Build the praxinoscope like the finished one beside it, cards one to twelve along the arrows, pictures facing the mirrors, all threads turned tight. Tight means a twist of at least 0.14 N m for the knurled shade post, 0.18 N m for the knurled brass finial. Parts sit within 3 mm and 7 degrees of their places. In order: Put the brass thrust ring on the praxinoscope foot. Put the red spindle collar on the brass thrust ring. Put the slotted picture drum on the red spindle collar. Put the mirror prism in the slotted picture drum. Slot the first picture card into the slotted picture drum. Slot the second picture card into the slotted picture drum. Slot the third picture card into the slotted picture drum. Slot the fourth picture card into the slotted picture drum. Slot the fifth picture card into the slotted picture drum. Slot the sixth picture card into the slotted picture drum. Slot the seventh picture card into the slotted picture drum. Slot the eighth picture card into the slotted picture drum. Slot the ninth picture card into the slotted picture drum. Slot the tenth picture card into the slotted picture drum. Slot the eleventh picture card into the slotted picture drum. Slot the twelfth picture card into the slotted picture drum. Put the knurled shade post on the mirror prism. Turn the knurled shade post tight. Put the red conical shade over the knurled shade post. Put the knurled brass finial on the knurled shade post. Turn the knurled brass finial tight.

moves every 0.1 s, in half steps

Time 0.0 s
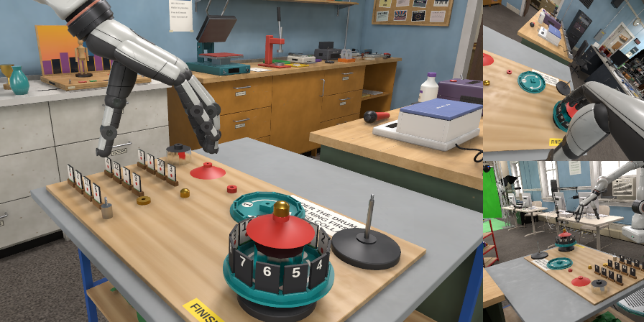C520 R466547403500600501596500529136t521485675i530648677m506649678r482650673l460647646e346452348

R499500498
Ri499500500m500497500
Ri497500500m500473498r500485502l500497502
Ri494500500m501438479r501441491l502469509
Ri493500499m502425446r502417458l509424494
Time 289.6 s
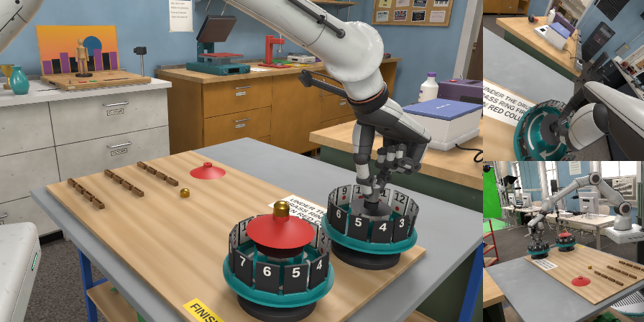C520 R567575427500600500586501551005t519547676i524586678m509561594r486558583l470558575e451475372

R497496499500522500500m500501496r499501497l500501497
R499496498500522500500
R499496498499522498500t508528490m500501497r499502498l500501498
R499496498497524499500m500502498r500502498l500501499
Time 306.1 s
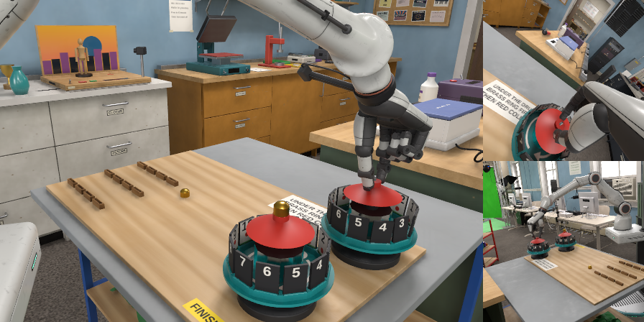C520 R567570427503600502575497567013t521542676i522589678m510564589r486561579l469559572e451474370

Rt500495500i499506500m500500502r500499501l500499501
Ri500507499m500499507r500498506l501498505
Ri500505500m500499506r500498505l500498504
Ri500502500m499499510r500498509l501498507
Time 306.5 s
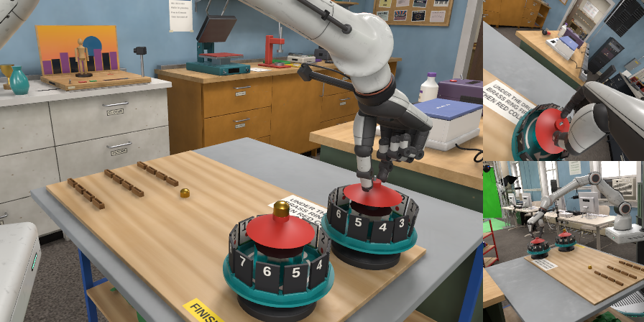C520 R567570427503600502575497567020t521538676i521596678m510562595r486559585l469557577e451474370

Rm499500506r500500506l501500505
Rm499501505r500501505l501500504
R497494499m500500503r500500503l501500502
R492478502m500500503l500500502
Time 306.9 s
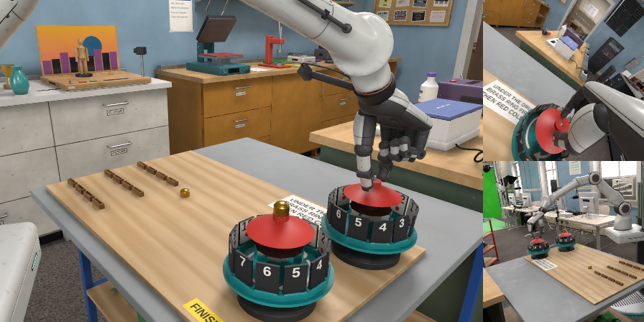C520 R567570427502600502575497566020t521538676i521596678m509562602r486558591l469556582e451474370

R484464508m500500503r500499502l500500502
R456480525500502500500m500500503r500499502l500499502
R429510541l501499501
R413526554498502501500l501499501
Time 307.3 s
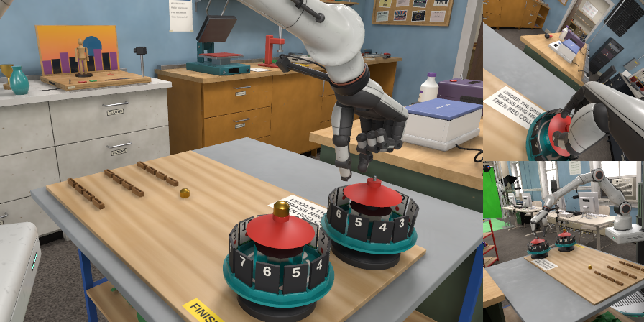C520 R556568434503600502575497566020t521538676i521596678m509562605r486557594l469556584e444469371

R411526555498502501500
R408526554
R410528553501502502500
R413528554
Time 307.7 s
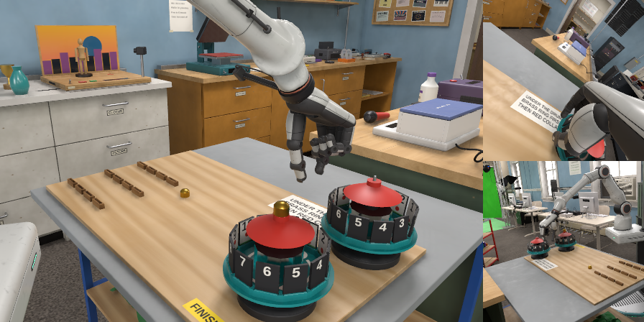C520 R536575446502600502577497564020t521538676i521596678m509562605r486557594l470555585e434464374

R413526554499502503500
R412526552
R410526553
R414526551500502500500
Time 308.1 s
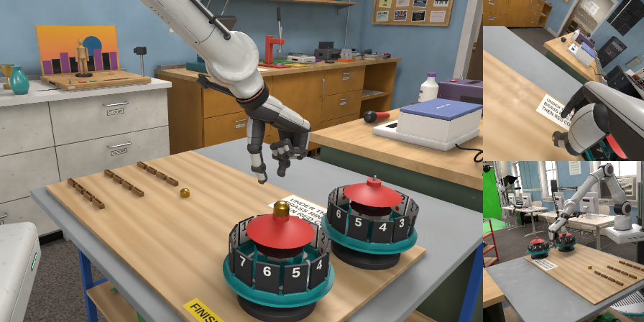C520 R517581458502600501577498563020t521538676i521596678m509562605r486557594l470555585e427461377

R415524553501504502500
R413524554
R410526553499502503500
R410528553
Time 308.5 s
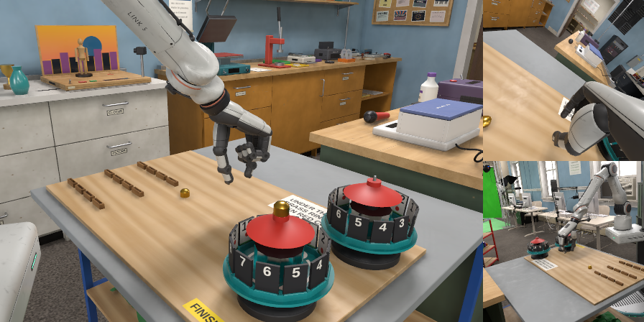C520 R498587470501600500579499562020t521538676i521596678m509562605r486557594l470555585e421461382

R412528552501502502500
R410530553501502502500
R414526551501502502500
R416526550501502502500
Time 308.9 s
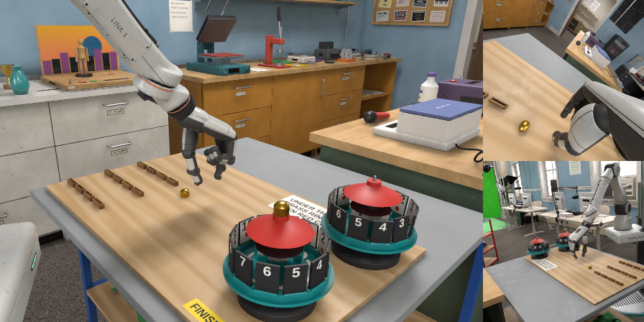C520 R479593482500600500580500560020t521538676i521596678m509562605r486557594l470555585e417462389

R417526549501502502500
R429524541501502502500
R448520529
R470518516
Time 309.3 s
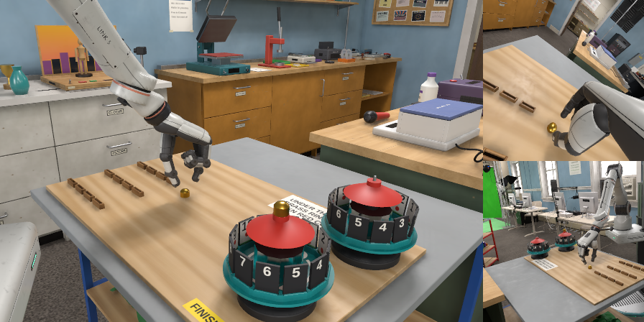C520 R465599491500600500580500559020t521537676i521596678m509562605r486557594l470555585e413465396

R492518502
R501514497
R501506497
R499500498
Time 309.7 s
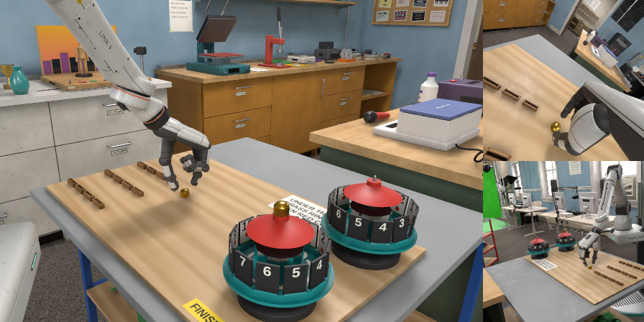C520 R465601491500600500580500559020t521538676i521596678m509562605r486557594l470555585e413466398

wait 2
R501500497
R501502497
R499506498
R499508498
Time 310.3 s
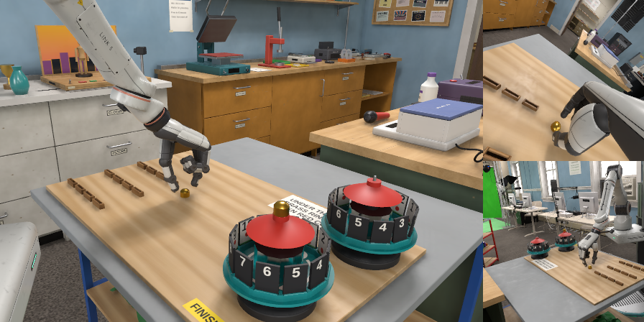C520 R465602491499600500580500560020t521538676i521596678m509562605r486557594l470555585e413467398

R499510498
R499508498
R499508498
R499508498
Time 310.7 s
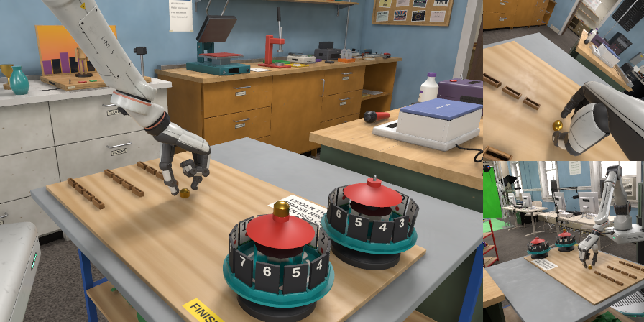C520 R465605491500600500580500560020t521538676i521596678m509562605r486557594l470555585e414468399

R499506498
R501504497
R501504497
R499506498
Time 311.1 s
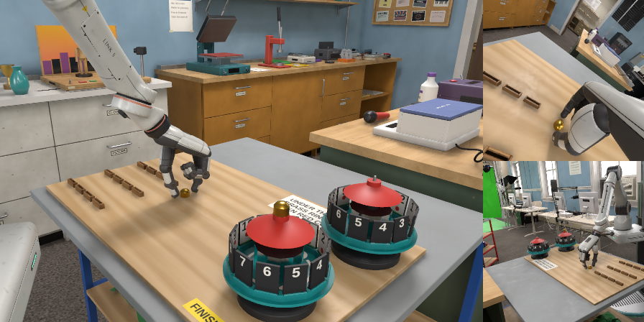C520 R465607491500600500580500560020t521538676i521596678m509562605r486557594l470555585e414468400

R499504498
R499498498
hold
Ri500499500
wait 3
Ri500498500
Rt500504500i500495500
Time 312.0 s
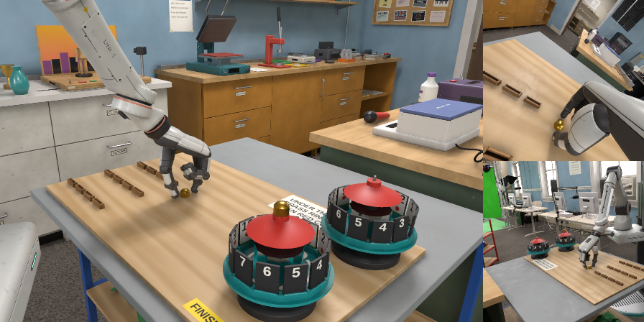C520 R465607491500600500580500560020t521537676i522596678m509562605r486557594l470555585e414469401

Ri500495500
R498498496498500501500t500504500i500494500
Rt500504500i500494500
Ri500494500
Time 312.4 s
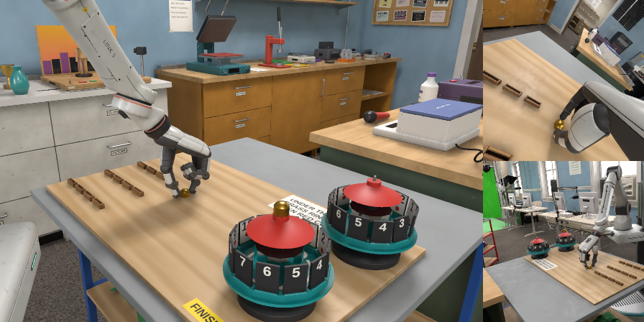C520 R465607491499600500580501559012t521542676i522590679m509562605r486557594l470555585e414468401

Rt500503500i501493499
Rt500501500i500496499
Rt500506499i501493498m500500498r500500498l500501498
Rt501511497i502490497m500500495r500500496l501500496
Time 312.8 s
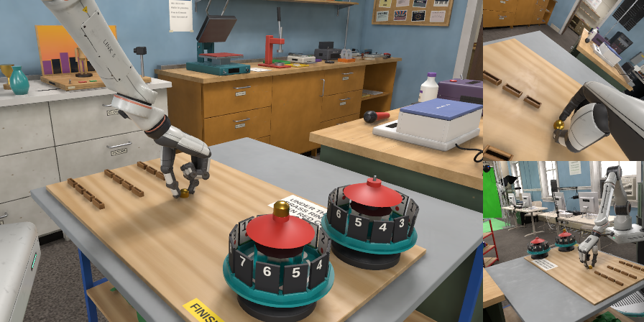C520 R465607491499600499580501560010t521543677i522586678m509562605r486557593l470556584e414468401

Rt501512497i502489497r500500496l501501496
R504486495m500500495r500500496l501501496
R510468493m500500496r500500496l501501496
R534458478t501512497i501489497m500500496r500501496
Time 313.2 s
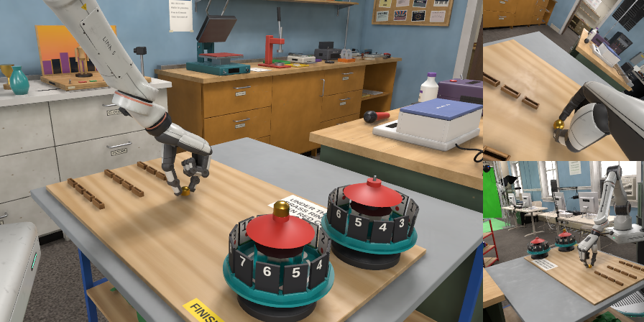C520 R466604491499600500580501560009t521544677i523585678m509562598r486557588l470557579e414467399

R560458460m500500496r500501496l500501497
R580460445500498500500t501513496i501488496m500500496r500501496l500501497
R585460443m500500496r499501496l500501497
R586458444500498500500m500500496r499501496l500501497
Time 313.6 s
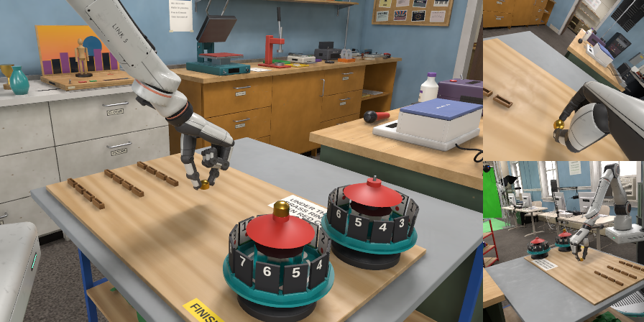C520 R482595481499600500580501560009t521544676i522585678m509562593r486558583l470558575e418463390

R588458444m500501496r499501497
R586458444499498498500
R583460444499498498500m500501498r500502499l500501499
R583458446499496498500
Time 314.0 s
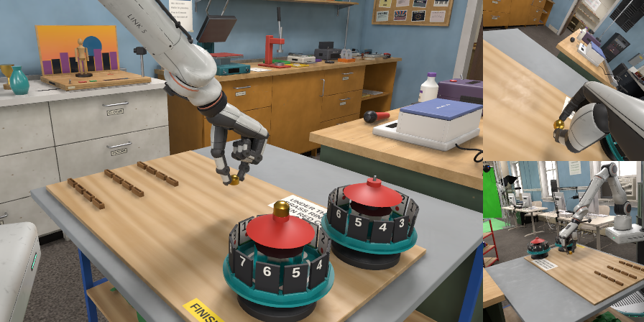C520 R501587469499600500579501562009t521544676i522585678m509564589r486559580l469559572e422461382

R584456445
R587458442
R587460442499498498500
R587458442
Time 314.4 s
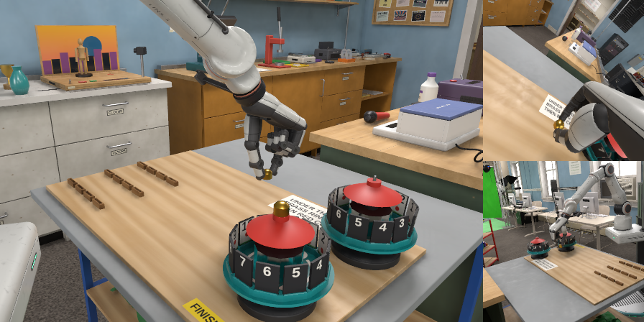C520 R520578457500600499578501563009t521544676i522585678m509564589r486560580l469560572e427462377

R587456442499498498500
R583460444500496500500
R583460444
R583458444501498497500
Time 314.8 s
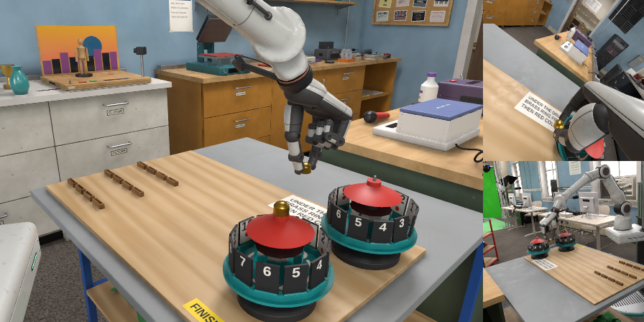C520 R539569445499600499576501565009t521544676i522585678m509564589r486560580l469560572e434464374

R585458443
R585460443499498498500
R585460443
R575464450
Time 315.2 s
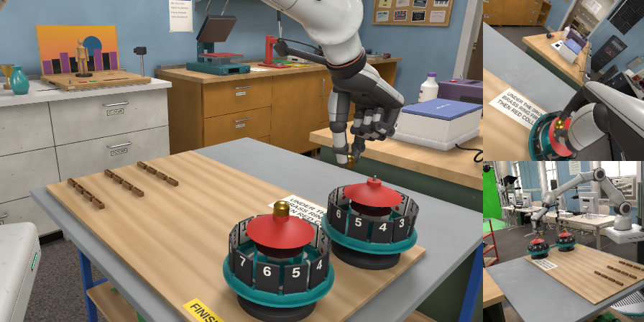C520 R558561433500600499575501566009t521544676i522585678m509564589r486560580l469560572e444469371

R559472458501498497500
R538488474
R516504487
R499514498
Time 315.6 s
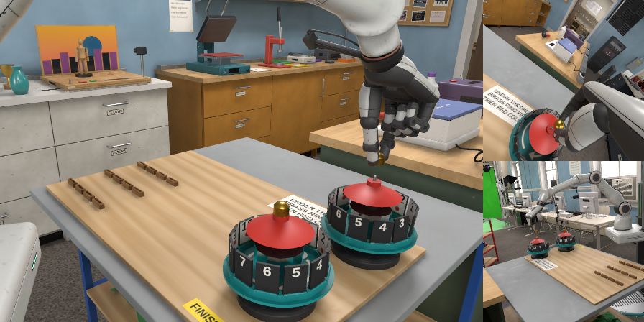C520 R567558427500600499574500567009t521544676i522585678m509564589r486560580l469560572e450473370

R497508499
R497504499
R497500499500500500500
R497500499t502513497i502489497r500501499
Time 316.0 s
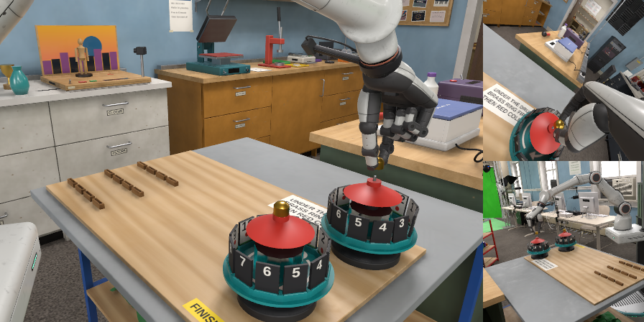C520 R567560427501600499574500567009t521544676i522585678m509564589r486560580l469560572e450473370

hold
R499500498
R499500498
hold
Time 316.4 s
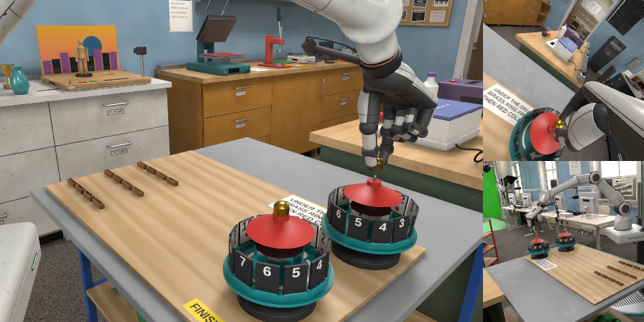C520 R567560427501600499574500567009t522544676i522586678m509564589r486561579l469560572e450473370

hold
hold
R497500499
R497504499498500501500
R497508499497500504500
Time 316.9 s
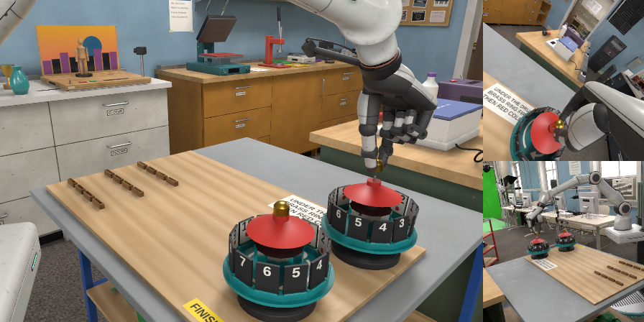C520 R567561427500600498574501567009t522544676i522586678m509564589r486561579l469560572e450473370

R500508500496500502500
R500508500496500502500t502509498i501492498
R497506499t501506499i500495499m500500501r499500500
R497506499m500500502r499500501l501499502
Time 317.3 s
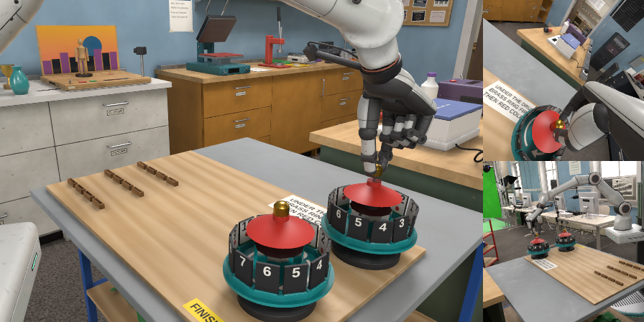C520 R567564427498600496574504567010t522544677i522587679m510564589r486561579l469560572e451475371

R497506499r500499502
R499506498m500499502l501499502
R499506498
R499504498
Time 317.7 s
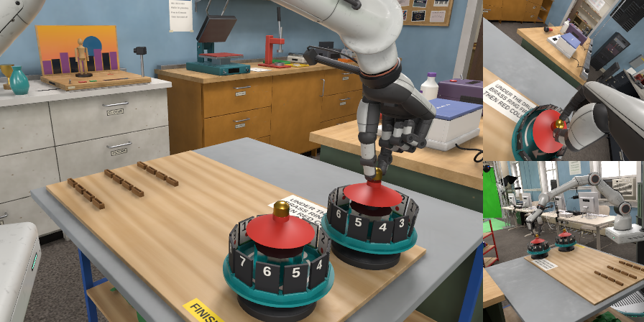C520 R567565427498600496574504567009t522544677i522587679m510563591r486560581l469559574e452475371

R499502498
R497502499
R497502499i501493498m499500501r500500501
R497504499
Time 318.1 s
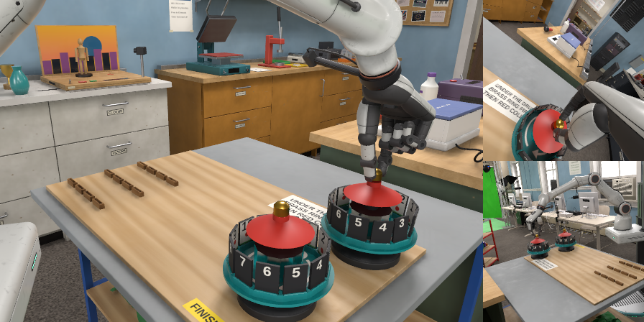C520 R567566427499600496574503567009t522544677i522587679m509563592r486560582l469559574e452475371

R497498499t500506498
Rm500501500
Rr500500499
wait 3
Rt500508498m500500502r500500501l500500501
Rt500496500i500504500m500500503r500499503l500499502
Rt499495500i502505500m500500504r500499504l501499503
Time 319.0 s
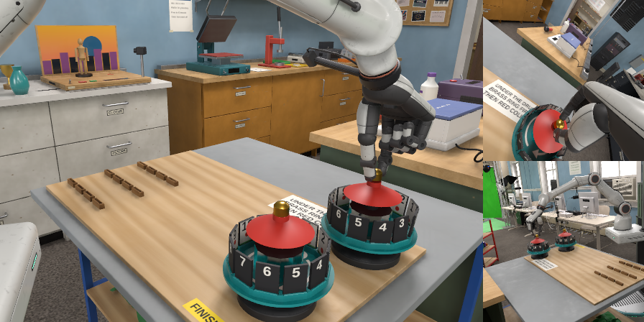C520 R567566427498600496574503567012t522543676i522589679m509563594r486559584l469558576e452475371

Rt493497500i507503500m500500504r500499504l501499503
Rt486502500i513498500m500500503l501500503
Rt483507500i515493500m500500503r500500502
Rt488509500i511491500r500500502l500500502
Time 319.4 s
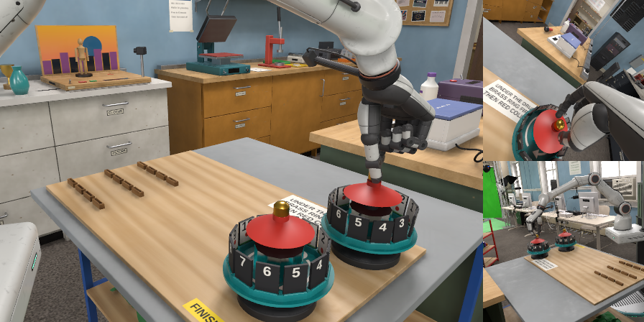C520 R567566427499600496574503567008t505545676i538586679m509563598r486559588l470557579e452475371

Rt498510500i503491499m500500502
Rt507512499i496488497r500500502
Rt510513498i493487496m500500501l501500501
Rt511507499i494491497m500500501
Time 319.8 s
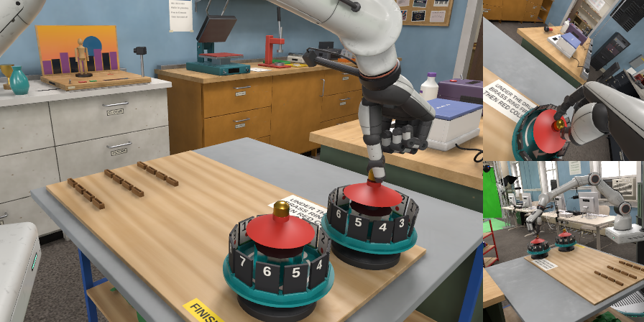C520 R567566427498600496574504567000t506553676i538579678m509563600r486559590l470557581e452475371

hold
Rt512507499i495492497m500500501l500500501
Rt512508498i494492496r500500501
Rt514508497i493491496
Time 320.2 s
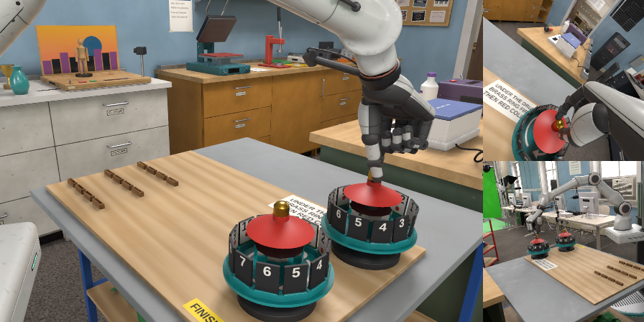C520 R567566427499600496574503567002t510549677i533583679m509563601r486559590l469557582e452475371

R498498496t514509497i493490496
Rt513511496i493489496m500500501
Rt512512496
Rt510513496i497487496
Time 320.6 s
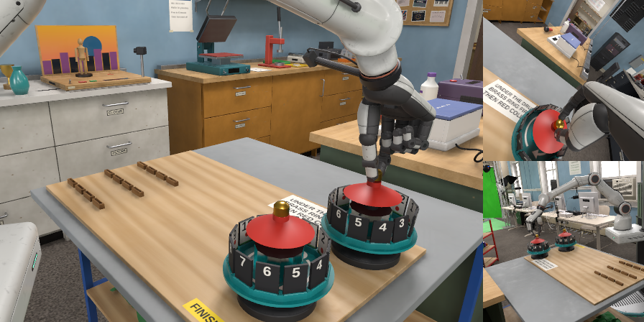C520 R567566427499600497574503567008t520545677i524586679m509563602r486559591l469557582e452475371

Rt503499500i497501500
Rt501496500i499504500
Rt499495500i500505500
Rt495497500i504503500
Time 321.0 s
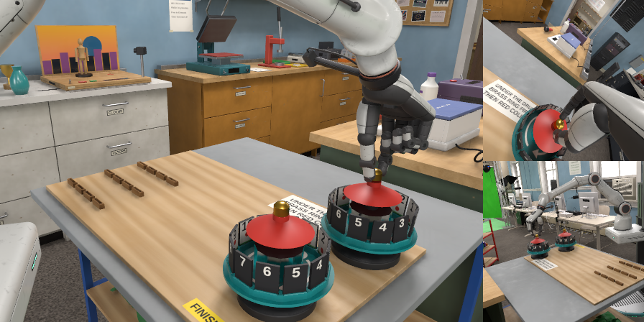C520 R567566427499600497574503567015t521541677i523591679m509563602r486559591l469557582e452475371

Rt489501500i511499500
Rt484506500i515494500
Rt485509499i514492499
Rt493509499i506491499
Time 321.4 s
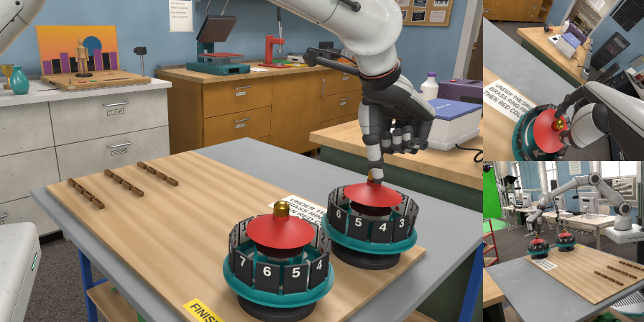C520 R567566427499600496574503567005t503547676i540584678m509563602r486559591l469557582e452475371

Rt503511499i498490498
Rt510512499i494487497
Rt512508500i494490498
Ri495491497
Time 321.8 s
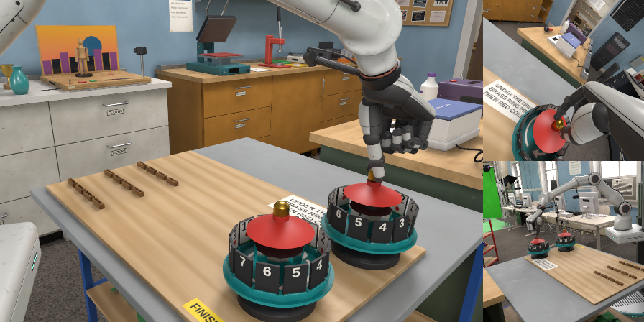C520 R567566427499600496574503567000t507552677i537580679m509563602r486559591l469557582e452475371

Rt511506499i494491497
Rt512507498i494491496
Rt512507497i493491495
Rt513509496i493490495
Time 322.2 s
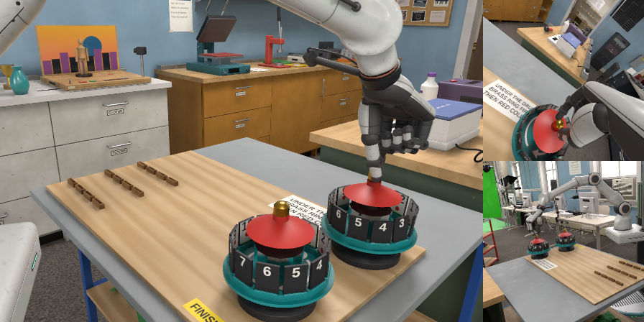C520 R567566427498600496574504567004t512548676i532584679m509563602r486559591l469557582e452475371

Rt513510496i493489495
Rt512511496i494488496
Rt510512496i496487496
Rt504499500i497501500
